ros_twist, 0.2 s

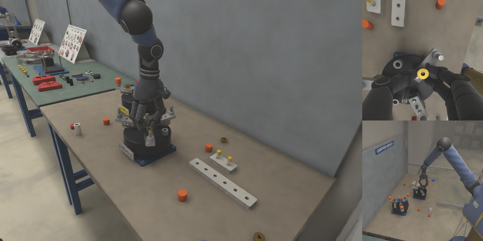R 471 -649 139, -5 3 -100, -92 39 6, 20, tips 0 -24 177, 15 21 179, -15 16 178. Base. Camera -134 -969 540, 83 27 -48, 34 -94 5

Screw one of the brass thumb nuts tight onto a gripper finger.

twist: {linear: {x: 0.000, y: 0.000, z: 0.000}, angular: {x: 0.00, y: 0.00, z: 0.00}}
gripper: {position: 0.004}
thumb: {thumb_x: 0.000, thumb_y: 0.026, thumb_z: -0.006}
index: {index_x: 0.000, index_y: -0.027, index_z: -0.009}
middle: {middle_x: 0.000, middle_y: -0.007, middle_z: -0.005}
cmd_vel: {linear: {x: 0.000, y: 0.000}, angular: {z: 0.00}}
